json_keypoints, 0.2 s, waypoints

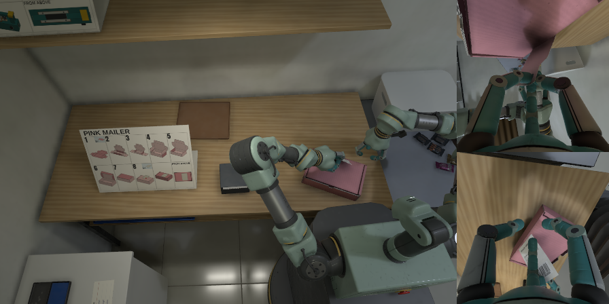R 434 -138 133, 3 -2 -100, -88 48 -3, 35, tips 0 -25 147, 22 13 147, -22 13 146. L 413 -9 151, 22 -78 -59, 88 42 -23, 0, tips 0 4 145, 8 -5 142, -4 -5 145. Base. Camera -106 439 1192, 50 -2 -86, -11 -99 -4
{"right": {"points": [430.7, -136.0, 253.2, 458.5, -151.5, 134.2, 409.9, -125.0, 132.3], "thumb": [0.0, -25.4, 146.6], "index": [22.4, 13.0, 147.1], "middle": [-22.4, 12.6, 146.4]}, "left": {"points": [387.3, 83.8, 222.6, 422.0, -5.0, 149.1, 404.5, -13.5, 153.7], "thumb": [0.0, 4.0, 144.8], "index": [8.1, -4.5, 142.2], "middle": [-3.7, -5.2, 145.2]}, "base": [0.0, 0.0, 0.000]}

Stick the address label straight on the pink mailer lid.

{"right": {"points": [440.9, -110.3, 249.0, 468.5, -126.0, 130.0, 420.0, -99.1, 128.1], "thumb": [0.0, -25.3, 146.2], "index": [22.3, 12.8, 147.1], "middle": [-22.4, 12.4, 146.8]}, "left": {"points": [374.9, 90.9, 204.7, 411.7, 8.0, 124.2, 381.4, -7.1, 133.6], "thumb": [0.0, -13.7, 132.9], "index": [-8.9, 5.4, 130.2], "middle": [19.3, 10.8, 125.2]}, "base": [0.1, -0.1, 0.000]}
